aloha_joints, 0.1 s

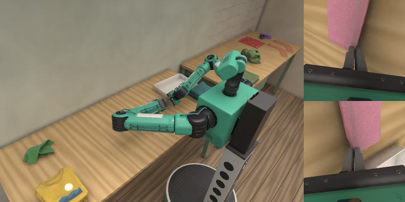R joints 88 31 -113 122 40 -76 14, 541 -89 835, 57 1 -82, 82 0 57, 4. L joints 82 40 -106 125 36 -77 7, 539 138 836, 57 0 -82, -82 0 -57, 4. Torso joints 594. Base. Camera -313 1024 1946, 53 -58 -62, -70 -71 6
[1.427, 0.705, -1.857, 2.183, 0.625, -1.352, 0.114, 0.04, 1.542, 0.535, -1.977, 2.126, 0.690, -1.326, 0.253, 0.04, 0.594, 0.000, 0.000, 0.000]

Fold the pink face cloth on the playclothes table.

[1.410, 0.706, -1.872, 2.204, 0.594, -1.366, 0.139, 0.01, 1.531, 0.530, -1.995, 2.149, 0.663, -1.342, 0.286, 0.01, 0.592, 0.000, 0.000, 0.000]
